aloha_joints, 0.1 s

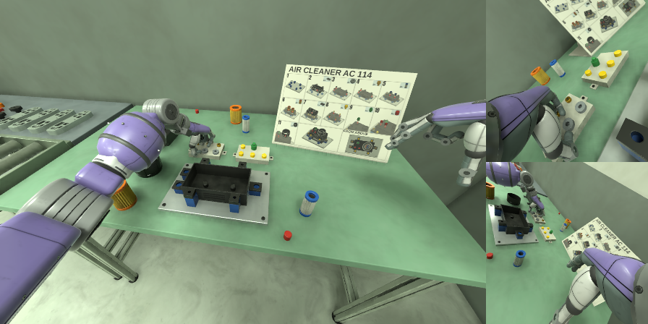R joints 109 91 -58 116 99 -71 1, 439 -349 1052, -1 0 -100, 90 43 -1, 96, tips 15 -12 123, 23 106 124, 6 106 125, -10 41 66. L joints 90 21 -38 59 55 -68 -16, 702 146 871, 1 -1 -100, -83 55 -2, 20, tips 17 -22 106, 17 -71 107, 6 -43 75, -10 -40 66. Torso joints 380. Base. Head 0 41. Camera 186 0 1267, 75 0 -66, 0 -100 0
[1.573, 0.372, -0.669, 1.029, 0.952, -1.178, -0.275, 0.20, 0.017, -0.022, 0.106, 0.017, -0.071, 0.107, 0.006, -0.043, 0.075, -0.010, -0.040, 0.066, 1.902, 1.592, -1.021, 2.032, 1.726, -1.246, 0.021, 1.00, 0.015, -0.012, 0.123, 0.023, 0.106, 0.124, 0.006, 0.106, 0.125, -0.010, 0.041, 0.066, 0.380, 0.000, 0.000, 0.000, 0.002, 0.720]

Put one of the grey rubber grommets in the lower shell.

[1.562, 0.369, -0.669, 1.018, 0.950, -1.162, -0.285, 0.20, 0.016, -0.022, 0.106, 0.017, -0.071, 0.107, 0.006, -0.043, 0.074, -0.010, -0.040, 0.066, 1.902, 1.592, -1.021, 2.032, 1.726, -1.246, 0.021, 1.00, 0.015, -0.012, 0.123, 0.023, 0.106, 0.125, 0.006, 0.106, 0.125, -0.010, 0.041, 0.066, 0.380, 0.000, 0.000, 0.000, 0.002, 0.719]
